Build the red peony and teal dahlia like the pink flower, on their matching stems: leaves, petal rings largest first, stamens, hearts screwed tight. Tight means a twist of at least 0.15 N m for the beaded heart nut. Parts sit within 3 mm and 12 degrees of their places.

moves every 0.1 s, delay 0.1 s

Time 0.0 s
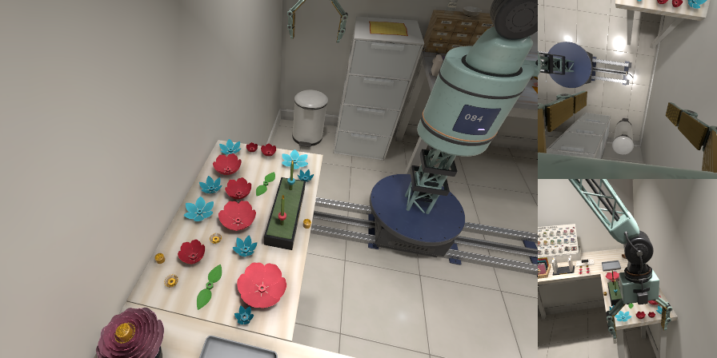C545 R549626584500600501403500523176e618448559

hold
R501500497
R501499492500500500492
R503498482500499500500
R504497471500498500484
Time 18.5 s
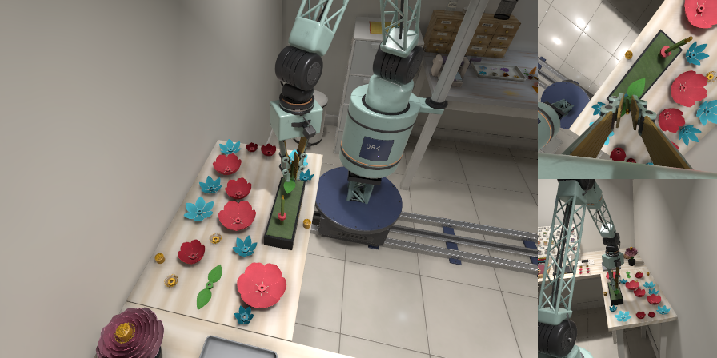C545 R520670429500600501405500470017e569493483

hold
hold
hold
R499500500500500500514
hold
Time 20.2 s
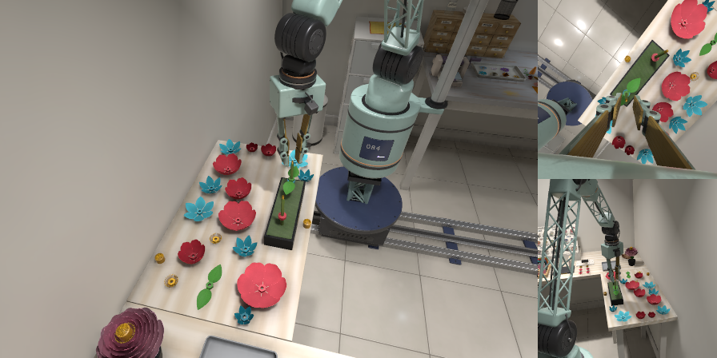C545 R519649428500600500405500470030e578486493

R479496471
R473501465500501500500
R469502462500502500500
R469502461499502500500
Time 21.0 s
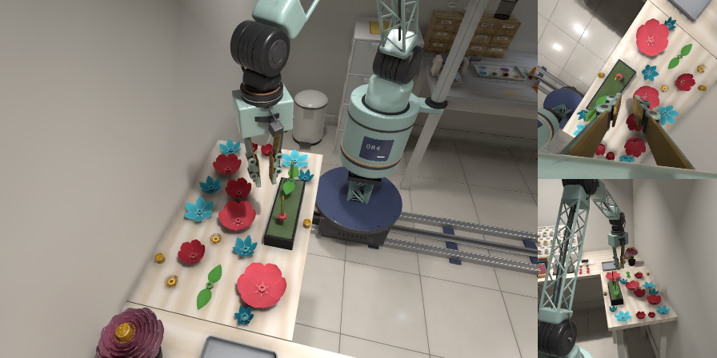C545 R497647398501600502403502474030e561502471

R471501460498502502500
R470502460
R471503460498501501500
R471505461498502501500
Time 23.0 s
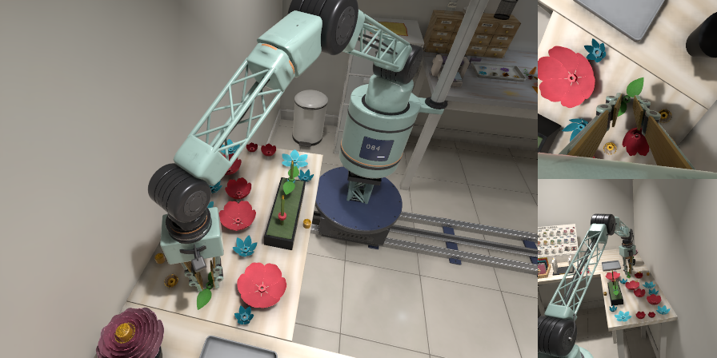C545 R463693351500600501402500481030e532560433

hold
hold
hold
R501500500
R501501500500500500503
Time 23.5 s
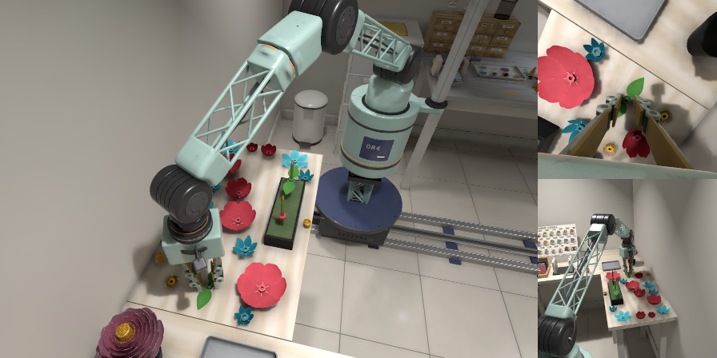C545 R463693351500600501402500481030e532560433

R501501499500500500497
R501501499
R501501499500500500490
R500501499500500500490
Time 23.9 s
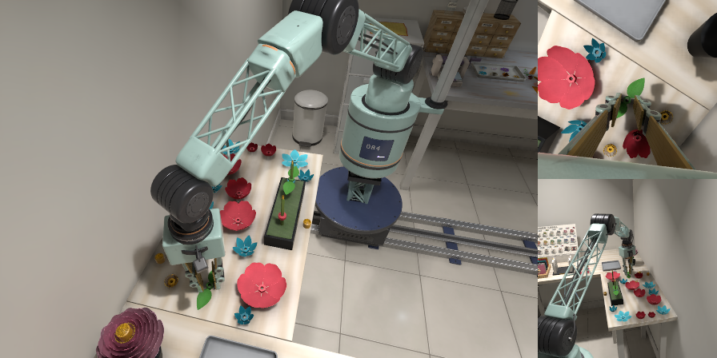C545 R463693351500600501402500481024e532560433

hold
hold
R500501500500500500497
R500501500500500500494
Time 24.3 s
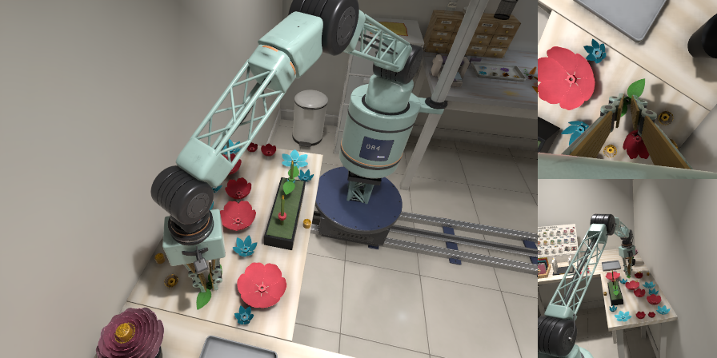C545 R463693351500600501402500481018e532560433

hold
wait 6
R500497500
R500493500
R500484500
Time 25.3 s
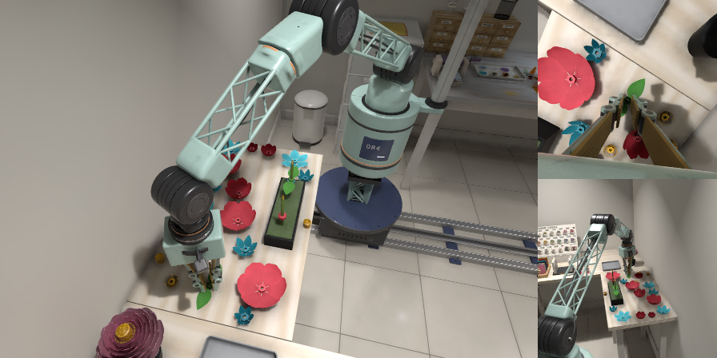C545 R463693351500600501402500481017e533559433

R500476500
R502467501
R503463503
R507460507
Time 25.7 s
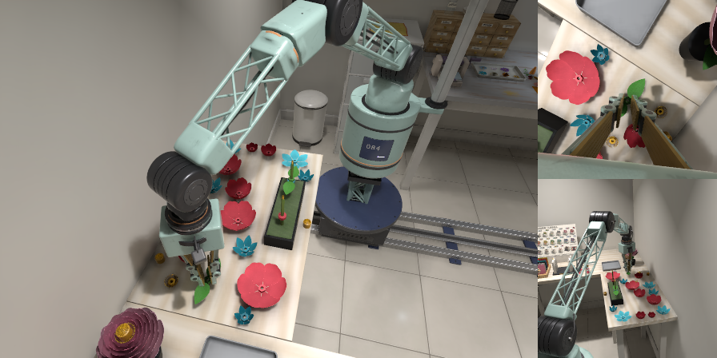C545 R464681351499600500402500481017e535552436

R511459511500499499500
R517459515501498499500
R521459519501498499500
R524463521
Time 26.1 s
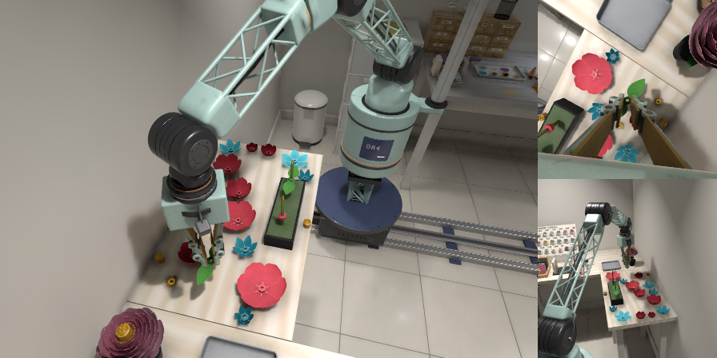C545 R470663356499600499402499480017e542536444

R526466522502498499500
R528475522
R529482523502498498500
R528490524501498498500
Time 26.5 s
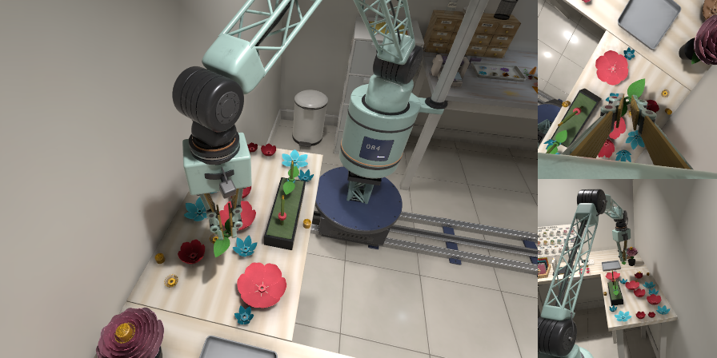C545 R481650366498600499403498477017e552520453

R528495524501498498500
R529498523502498499500
R529499522502498499500
R528499523502498499500
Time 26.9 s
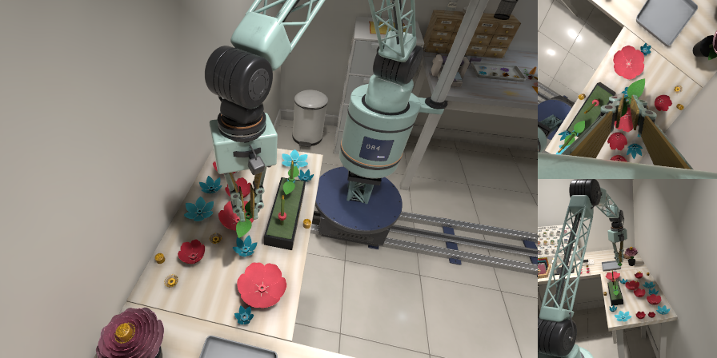C545 R493648377499600500403499474017e560509461

R526499523501498499500
R525499522501498498500
R525500522501498498500
R522501519
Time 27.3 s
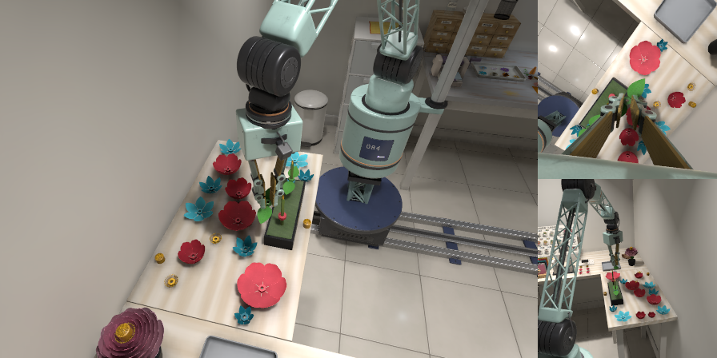C545 R505648387499600500404499471017e567501468

R518501516501499499500
R512501511
R508500506501499499500
R504499502
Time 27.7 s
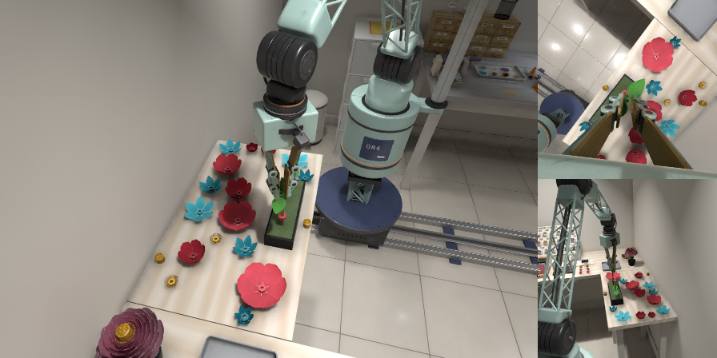C545 R512648393499600500405499470017e571498472

hold
hold
R500501501
R500502502
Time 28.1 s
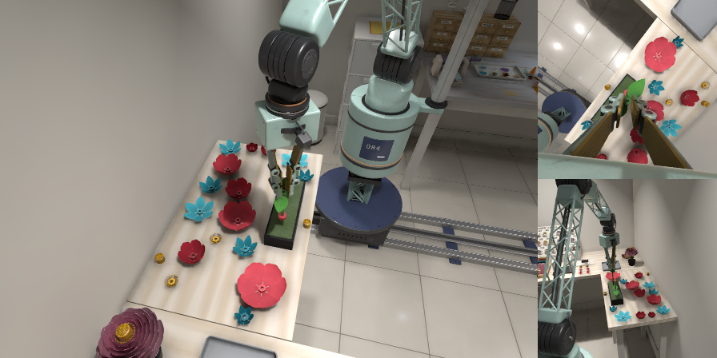C545 R512648393500600501405500469017e571498472

R499504502
R499505501
R500506500
R501506500
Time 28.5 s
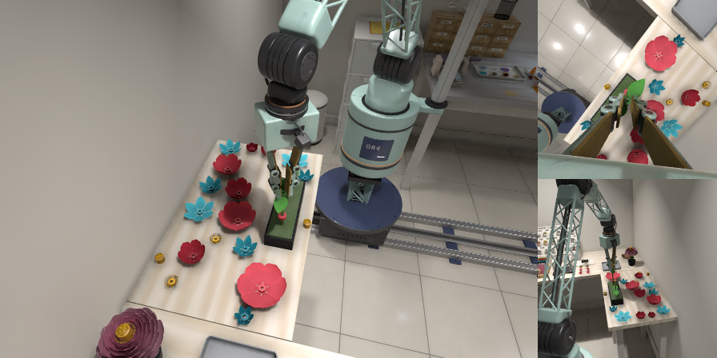C545 R512650394500600500405500469017e570498471

R501507501
R500507500
R499507500
R499507499
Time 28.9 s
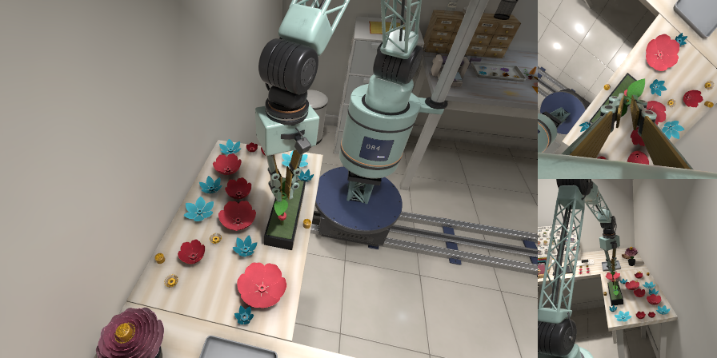C545 R512653394500600501405500469017e569499470

R500506500
R500505500
R499504501
R500503500
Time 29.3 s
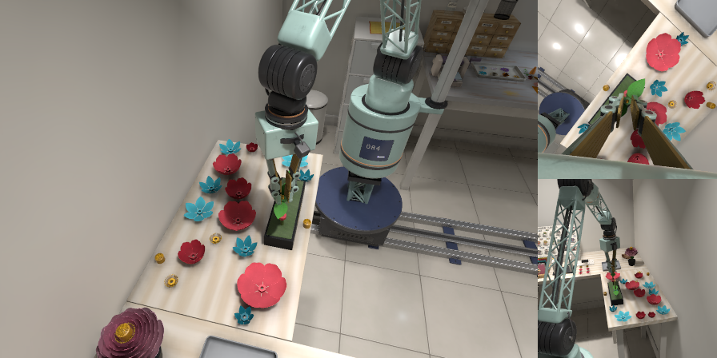C545 R512655394500600500405500469017e569500469

hold
hold
hold
R500501501
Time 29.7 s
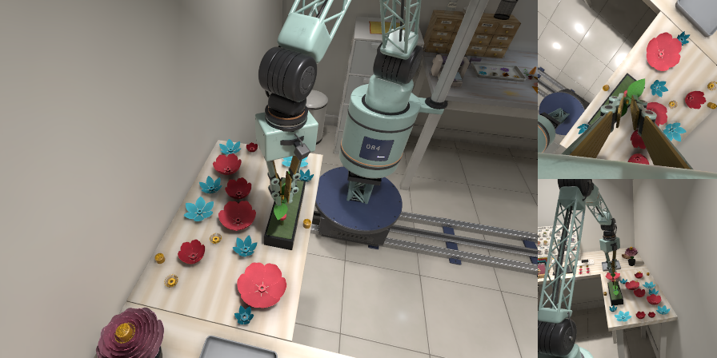C545 R512656394500600500405500469017e569500469

R500503501
R500506501
R500509501
R500512501
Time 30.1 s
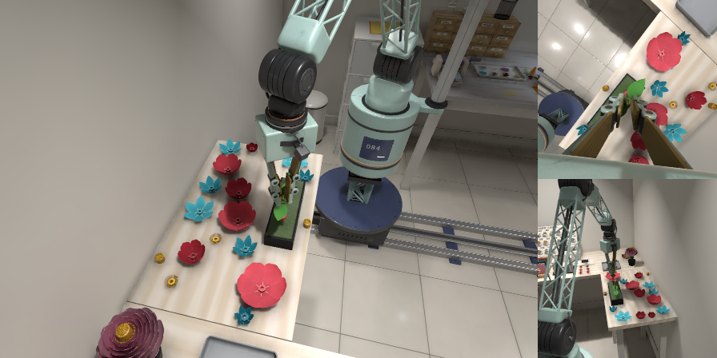C545 R512658394500600500405500469017e568501468

R500515500
R500516500
R500516501
R500514501
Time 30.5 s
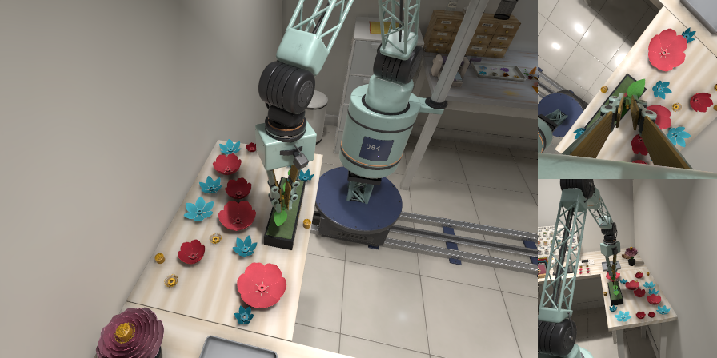C545 R512664394500600500405500470017e566503466

R500515501
R500512500
R500511500
R500507501
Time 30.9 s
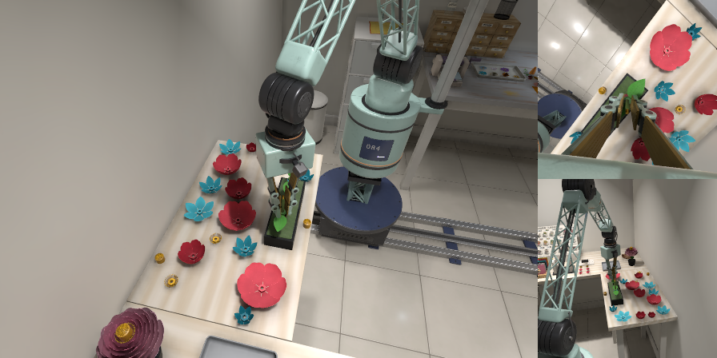C545 R512670394500600501405500469017e564506463

R500504500
hold
hold
hold
R500500500500500500514
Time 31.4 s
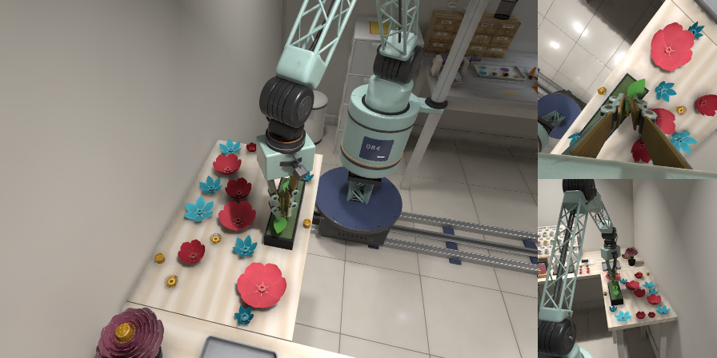C545 R512671394500600500405500469017e564506463

hold
R500500500500500500510
R500500500
R500499500
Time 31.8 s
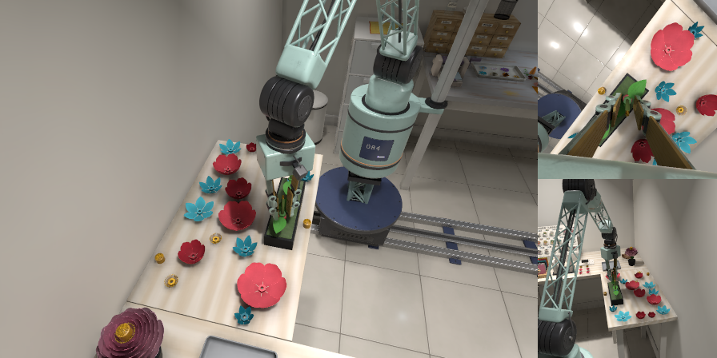C545 R512671394500600500405500469032e564506463

R500498501
R500492501
R500483500
R500473500
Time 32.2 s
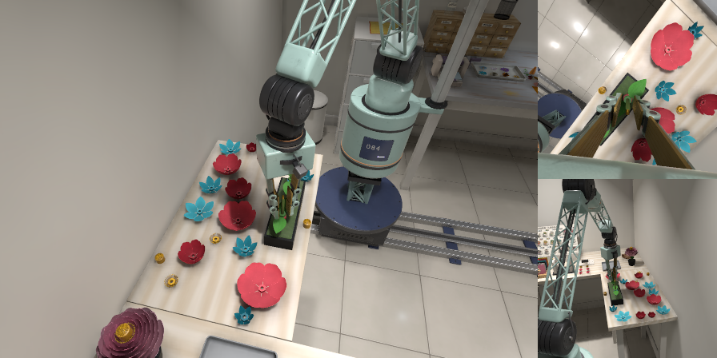C545 R512668394500600500405500469029e565504465

R499464500
R498463498500501500504
R498467496500502500500
R498478492501505499514
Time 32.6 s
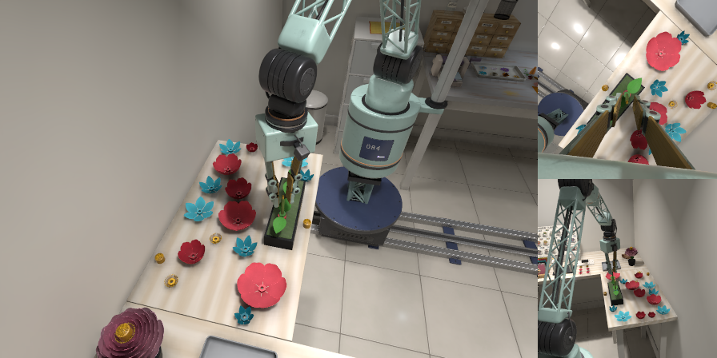C545 R512653394499600500404499470031e570499471

R496487486501508499500
R494495479501512500516
R492498474500515500500
R491500472500516500521
